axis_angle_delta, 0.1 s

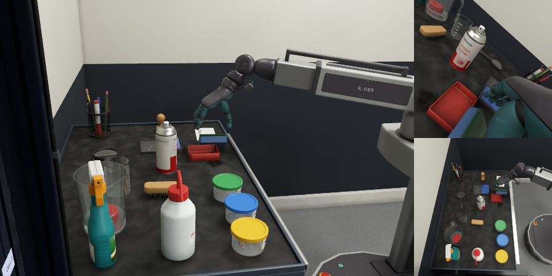R 683 -226 95, -1 2 -100, 100 6 0, 93, tips 15 -10 122, 21 104 119, 4 105 123, -12 106 119, -28 102 98. Camera 935 990 565, -17 -91 -38, -98 18 3

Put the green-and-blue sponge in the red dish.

position: 0.0 -0.7 -0.1; rotation: 0.99 -0.01 -0.16 6.1; thumb: 0.0 -0.1 0.0; index: 0.0 0.0 0.0; middle: 0.0 0.0 0.0; ring: 0.0 0.0 0.0; little: 0.0 0.0 0.0
